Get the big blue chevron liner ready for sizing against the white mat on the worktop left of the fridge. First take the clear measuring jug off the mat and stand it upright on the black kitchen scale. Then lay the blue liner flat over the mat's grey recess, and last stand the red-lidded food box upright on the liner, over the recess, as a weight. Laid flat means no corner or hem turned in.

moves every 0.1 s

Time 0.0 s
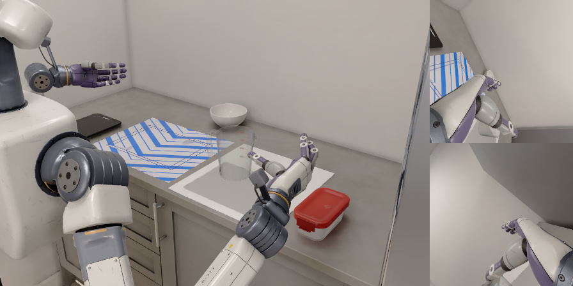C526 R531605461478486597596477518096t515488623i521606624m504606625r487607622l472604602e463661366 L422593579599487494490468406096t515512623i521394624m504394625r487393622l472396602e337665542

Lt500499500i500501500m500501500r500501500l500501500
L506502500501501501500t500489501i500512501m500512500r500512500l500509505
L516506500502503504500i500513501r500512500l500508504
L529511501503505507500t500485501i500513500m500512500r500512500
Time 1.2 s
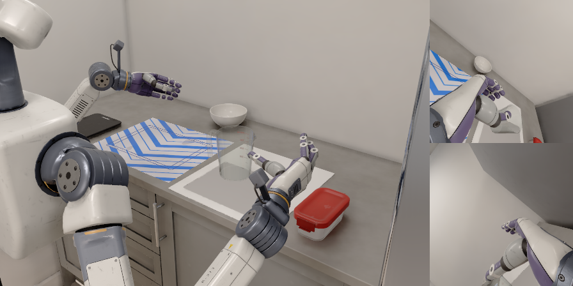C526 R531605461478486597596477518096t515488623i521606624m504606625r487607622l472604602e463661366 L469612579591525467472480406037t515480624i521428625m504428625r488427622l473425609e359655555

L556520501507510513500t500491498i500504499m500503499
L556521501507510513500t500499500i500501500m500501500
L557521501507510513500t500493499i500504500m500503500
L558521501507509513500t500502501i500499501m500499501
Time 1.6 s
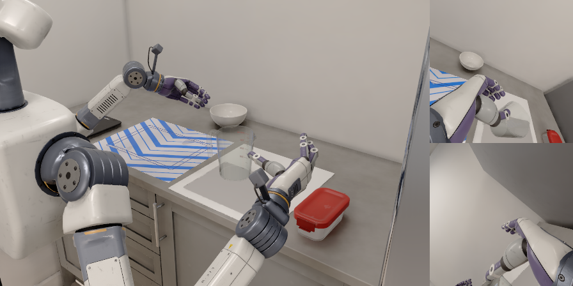C526 R531605461478486597596477518096t515488623i521606624m504606625r487607622l472604602e463661366 L491621579580544458462483409029t515475624i521431625m504430625r488428622l473426609e375647559

L557520501507509512500i500499500m500499500
L552518500506508511500
L543516500505507509500
L532511500504505507500t500501500
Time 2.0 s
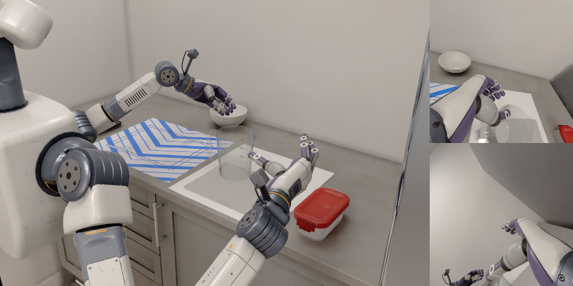C526 R531605461478486597596478518096t515488623i521606624m504606625r487607622l472604602e463661366 L508628579568557454454484412033t515477625i521429625m504429625r488429622l473426609e393636558

L520508501503503505500
L511503500
hold
L501500500500500500500
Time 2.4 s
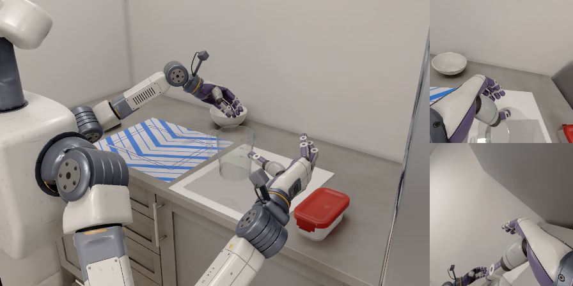C526 R531605461478486597596477518096t515488623i521606624m504606625r487607622l472604602e463661366 L514630579564561454453484413034t515478624i521429625m504429625r488429622l473426609e398633557

hold
hold
L502508498
L505516497
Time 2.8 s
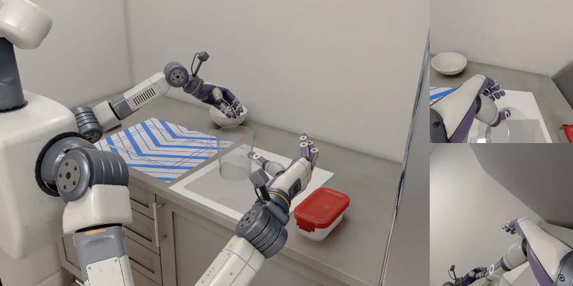C526 R531605461478486597596477518096t515488623i521606624m504606625r487607622l472604602e463661366 L514632579564561454453484413034t515478624i521429625m504429625r488429622l473426609e398633556

L507525495
L508528495
L508530495
L508528495
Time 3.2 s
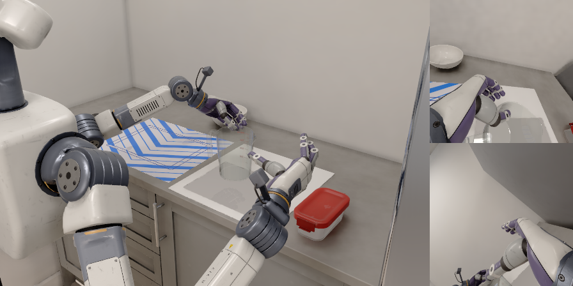C526 R531605461478486597596477518096t515488623i521606624m504606625r487607622l472604602e463661366 L517643577564561454452484413034t515478624i521429625m504429625r488429622l473426609e399637553

L506522496e501506496
L504515497
L502507499
hold
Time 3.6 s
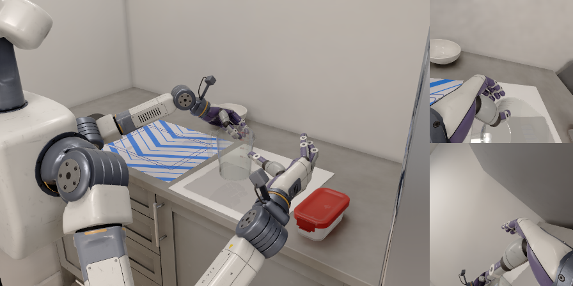C526 R531605461478486597596477518096t515488623i521606624m504606625r487607622l472604602e463661366 L519648576564561454453484413034t515478624i521429625m504429625r488429622l473426609e400639552

L500500500
Lt500495500i500504500m500505500r500505500l500504500
hold
Lt500495500i500504500m500505500r500505500l500504500
Lt500495500i500504500m500505500r500505500l500505500
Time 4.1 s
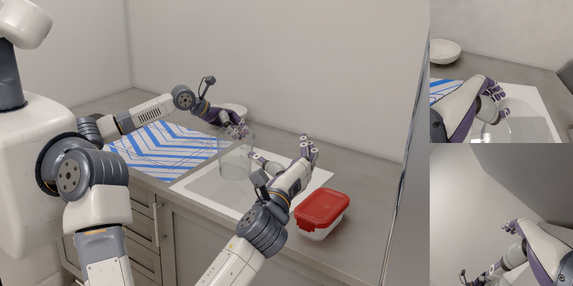C526 R531605461478486597596477518096t515488623i521606624m504606625r487607622l472604602e463661366 L519648576564561454453484413025t515473624i521433625m504433625r488433622l473430609e400639552

Lt500495500i500504500m500505500r500505500l500505500
Lt500496500i500505500m500505500r500505500l500505500
Lt500495500i500505500m500505500r500505500l500505500
Lt500495500i500505500m500505500r500505500l500505500
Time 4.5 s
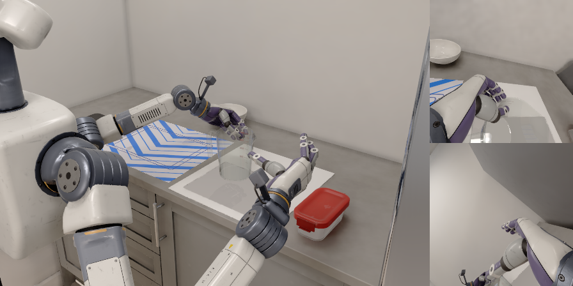C526 R531605461478486597596477518096t515488623i521606624m504606625r487607622l472604602e463661366 L519648576564561454453484413014t515468625i521438625m504439625r488439622l472436609e400639552

Lt500495500i500505500m500505500r500505500l500506500
Lt500495500i500505500m500505500r500506500l500506500
Lt500495500i500505500m500505500r500506500l500506500
Lt500495500i500505500m500505500r500505500l500505500
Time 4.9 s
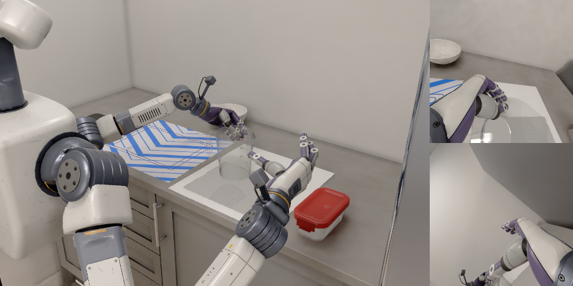C526 R531605461478486597596477518096t515488623i521606624m504606625r487607622l472604602e463661366 L519648576564561454453484413002t515462625i521444626m504445626r487446622l472444610e400639552

Lt499500500i500505500m500501500r500501500
Lt500491496i500503498m500502498r500503499l500504500
Lt501483493i499506497m500504497r501504498
Lt503477490i499508495m500506497
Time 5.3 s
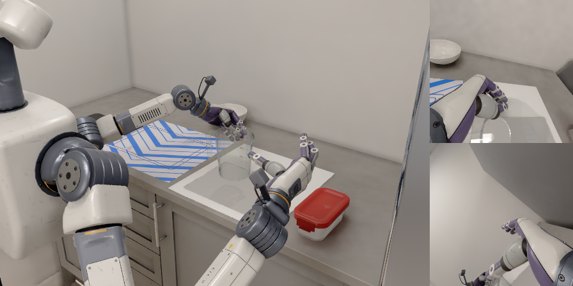C526 R531605461478486597596477518096t515488623i521606624m504606625r487607622l472604602e463661366 L519648576564561454453485413000t515461624i521447625m504446625r487448622l472449610e400639552

Li499509496r501504498
Lt502480492
Lm501506497
hold
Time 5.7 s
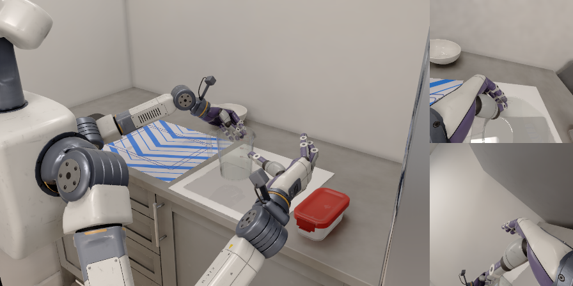C526 R531605461478486597596477518096t515488623i521606624m504606625r487607622l472604602e463661366 L519648576564561454453485413000t515459624i520447625m504446625r488448622l472449610e400639552

L500495500
L500488500
L500479500
L500475500
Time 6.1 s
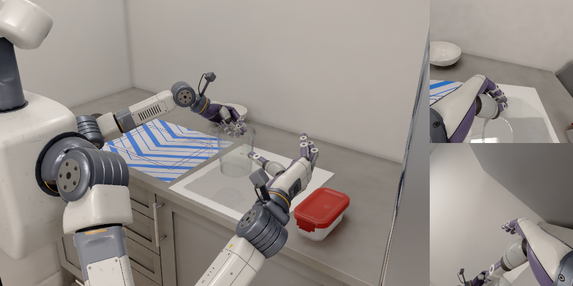C526 R531605461478486597596477518096t515488623i521606624m504606625r487607622l472604602e463661366 L519644576564561454453485413000t515459624i520447625m504447625r488448622l472449610e400638552

L500475500
L500480500
L499489499
L499495500
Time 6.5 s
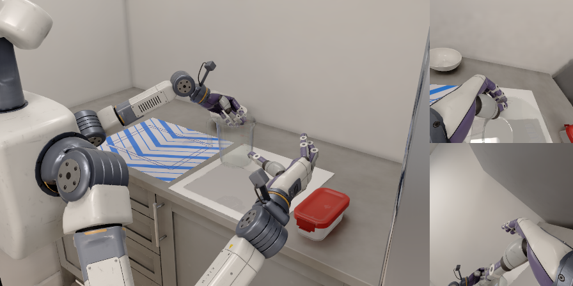C526 R531605461478486597596477518096t515488623i521606624m504606625r487607622l472604602e463661366 L519637576564561454453485413000t515459624i520447625m504447625r488448622l472449610e401634554

L500498500
hold
hold
B500501500
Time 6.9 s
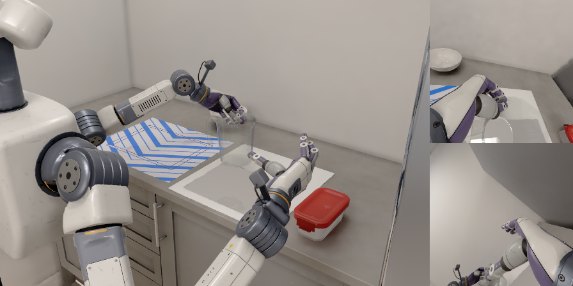C526 R531605461478486597596477518096t515488623i521606624m504606625r487607622l472604602e463661366 L519636576564561454453485413000t515459624i520447625m504447625r488448622l472449610e401634554

B500508500
B500522500
B500537499
B501550499
